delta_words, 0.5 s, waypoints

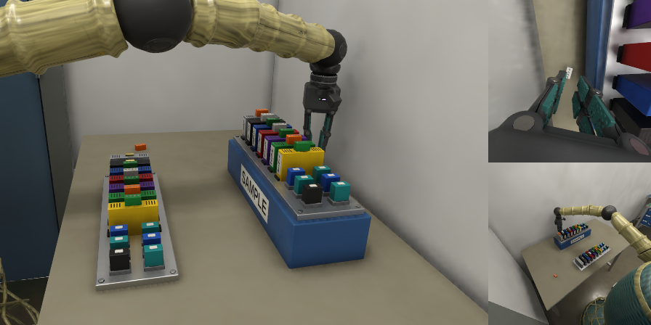R 195 325 984, -1 100 0, -100 -1 6, 23. Base. Camera 435, 2 37 93, 100 -5 0

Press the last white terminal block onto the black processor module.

R right 2 down 55 tipright 1 B500500500
